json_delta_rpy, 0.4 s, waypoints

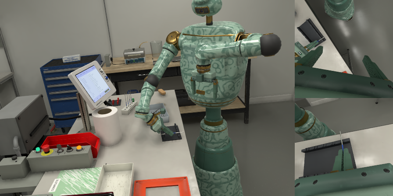R 403 -38 33, -49 49 -72, 71 70 -1, 2. L 322 134 272, 0 0 -100, 0 100 0, 110. Base. Camera 1387 790 769, -66 -66 -37, -67 73 -11

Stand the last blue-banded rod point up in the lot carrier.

{"right": {"position": {"x": -4.6, "y": -25.4, "z": 65.9}, "rotation": {"roll": -11.3, "pitch": -6.7, "yaw": -2.6}, "grip": 0.00}, "left": {"position": {"x": -0.4, "y": -0.5, "z": 0.3}}, "base": {"forward": 0.2, "left": 0.0, "turn_left": 0.0}}
